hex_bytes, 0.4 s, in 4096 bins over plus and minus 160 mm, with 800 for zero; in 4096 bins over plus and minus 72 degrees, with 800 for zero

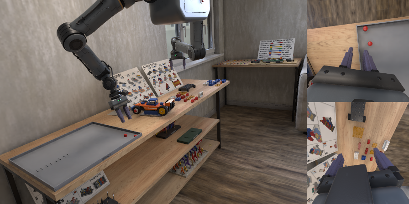R 172 267 1766, 0 100 0, 95 0 -30, 94. L -193 408 1098, 29 94 -18, -79 13 -60, 32. Base. Camera 1250, -3 29 96, 99 11 0

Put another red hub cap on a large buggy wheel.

800800800800800800000B0789B983829A14678A96800800800
